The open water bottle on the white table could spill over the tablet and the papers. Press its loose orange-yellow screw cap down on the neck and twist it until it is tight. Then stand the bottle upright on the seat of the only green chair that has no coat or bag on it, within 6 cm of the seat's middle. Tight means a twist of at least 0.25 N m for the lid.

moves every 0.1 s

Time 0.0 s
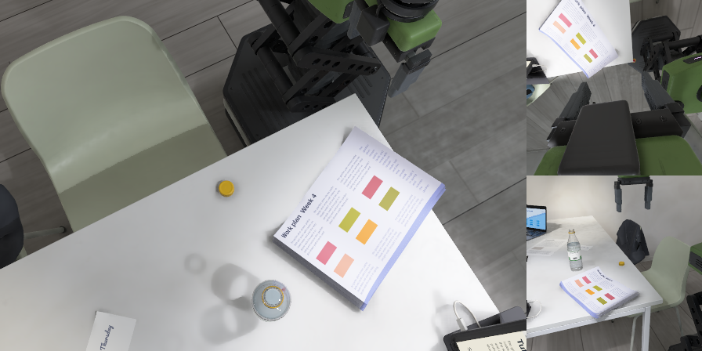C571 R544650344500600500453500588094e540571406

R500499501
R498501498498499500500
R494505493496497500500
R487512484491493501500
R480519473485488502500
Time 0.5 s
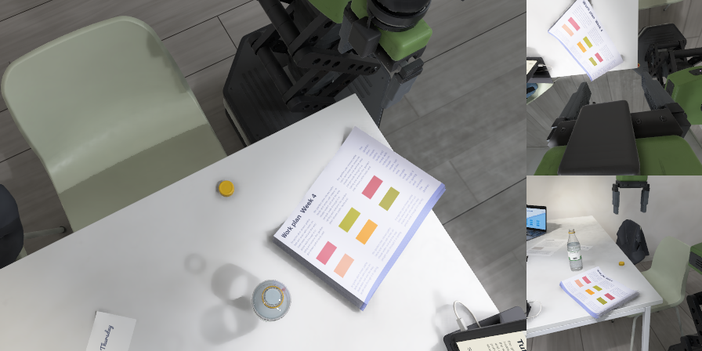C571 R540653339499600491447507585094e540571405

R474526464480484503500
R471530458477482505500
R470533455476481507500
R471535455476481510500
R472536456476481513500
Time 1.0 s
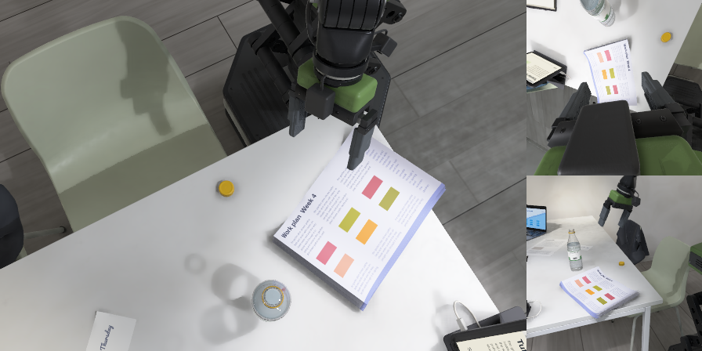C571 R526671317497589454422526556094e534577397

R475536457476481516500
R477538458476482518500
R480540460477484521500
R483539463479486521500
R488536467482489520500
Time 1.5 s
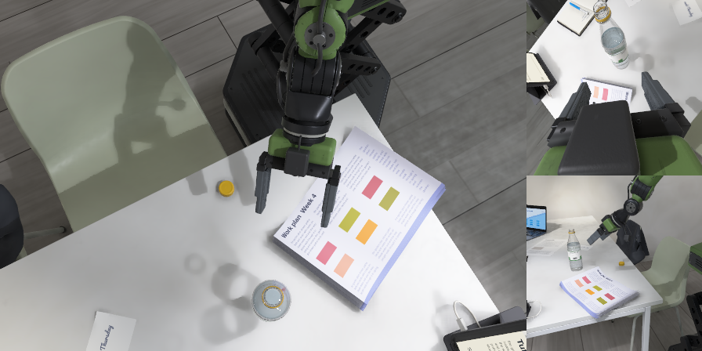C571 R515691295489563423403511523094e530597379

R491528475486493516500
R496519484490496511500
R498509493493498506500
R500503498
hold
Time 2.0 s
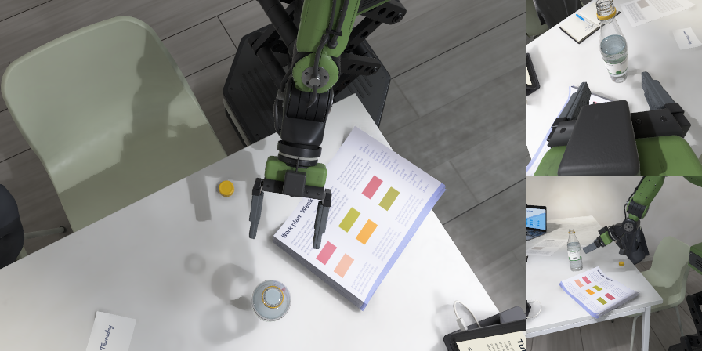C571 R513698289486551415401500517094e531612371

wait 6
R500497502
hold
R500497502
hold
hold
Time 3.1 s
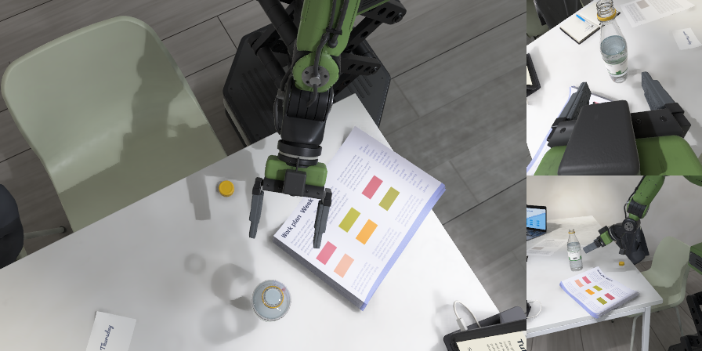C571 R513698289486551415401500517094e531611371

R500499500
R499501496
R497505490
R495510479
R492513469500501500500
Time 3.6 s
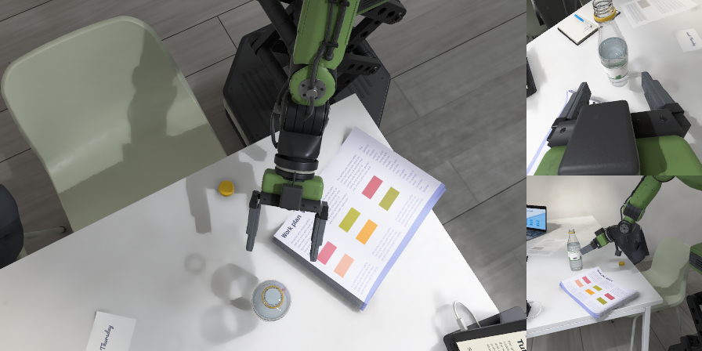C571 R512701283486552415401500517094e530616369

R491514462
R491514461
R492510465
R494506471
R497501481
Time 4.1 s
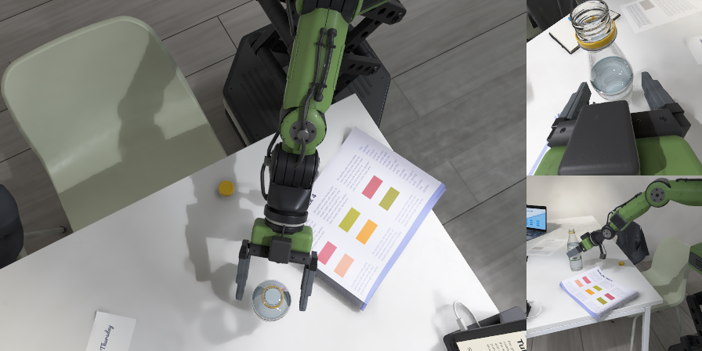C571 R507708264485552416402500517094e527637366

R499499490
hold
hold
hold
R500498501500500500460
R500498501500500500460
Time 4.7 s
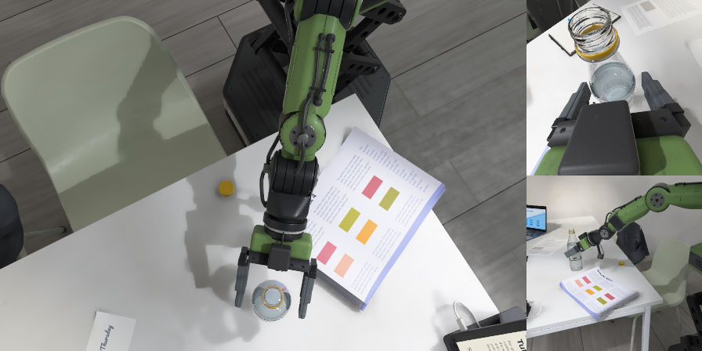C571 R507708263485552416402500518094e527641366

R500499501500500500460
R500499501500500500460
R500498501500500500460
R500498501500500500490
R501498502500500500490
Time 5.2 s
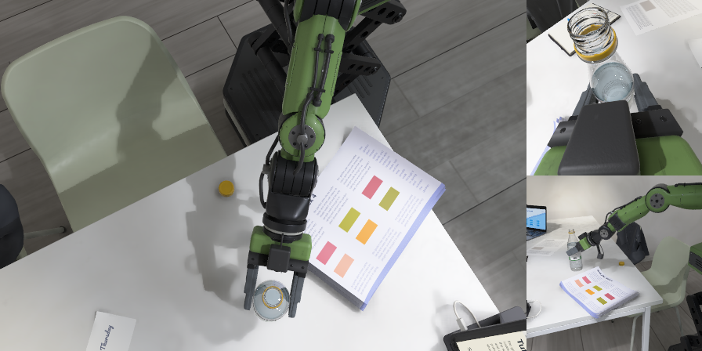C571 R507708262485552416402500518062e527642366

R501498502499500500490
R501498501499500500490
hold
R501498501500500500500
hold
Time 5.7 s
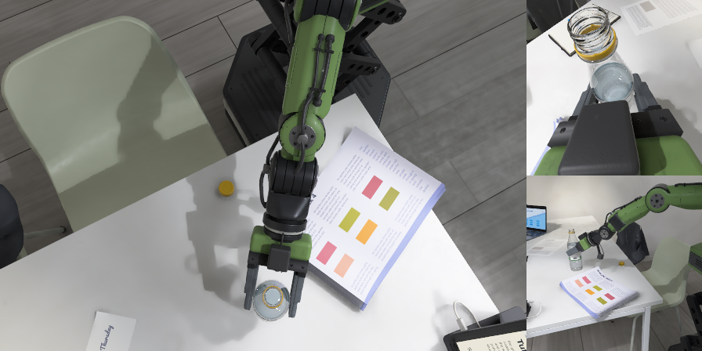C571 R507708262485552416402500518062e527642366

hold
R500493502
R501488504
R500478507
R501472509
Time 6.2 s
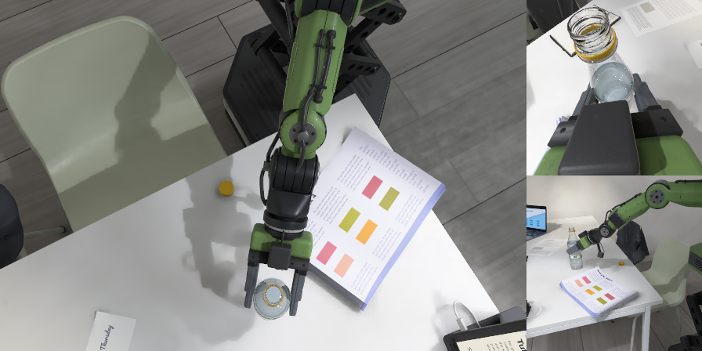C571 R507705263485552416402500518062e527637366

R501473509
R501481508
R501490505
hold
hold
